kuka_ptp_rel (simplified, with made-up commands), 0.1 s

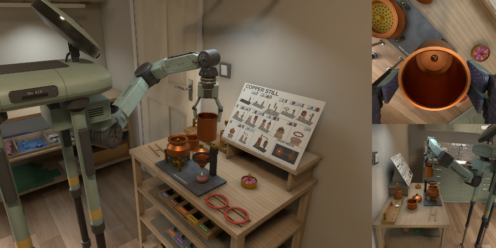R joints -30 119 68 99 -123 -105 55, 604 -204 305, 0 1 -100, 72 -69 0, 88. Torso joints 620. Base. Camera -121 -1011 715, 56 74 -38, 80 -61 0

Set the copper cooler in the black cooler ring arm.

PTP_REL {A1 0.66, A2 -1.35, A3 -0.89, A4 1.38, A5 0.69, A6 -0.48, A7 -2.03}
GRIP(78.2)
